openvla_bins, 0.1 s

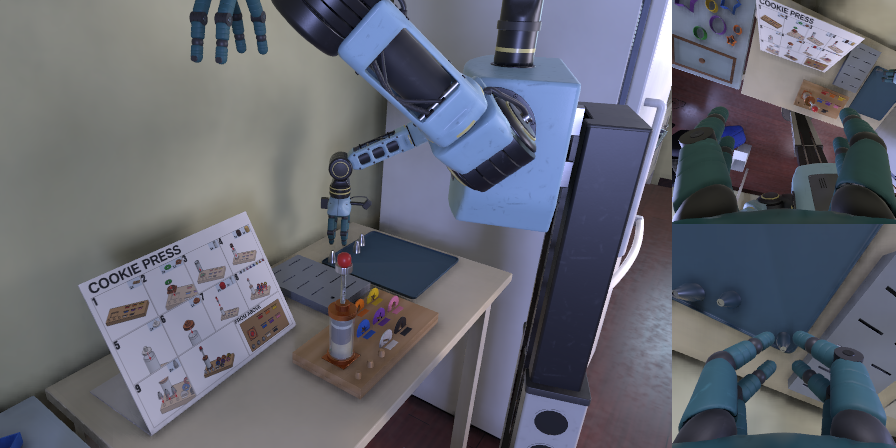R 7 41 1513, -3 91 41, -12 40 -91, 18, tips 18 -17 131, 19 17 131, -19 17 131, -19 -17 131. L -152 -255 752, -2 91 41, 30 -39 87, 112, tips 19 66 131, 19 -66 131, -19 -66 131, -19 66 131. Base. Camera 745, 2 -91 -41

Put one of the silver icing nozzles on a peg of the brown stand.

128 131 129 128 128 128 46 128 125 128 128 131 128 128 132 128 128 124 128 128 128 128 128 128 128 255 128 128 128 128 128 128 128 128 128 128 128 128 128 128 128
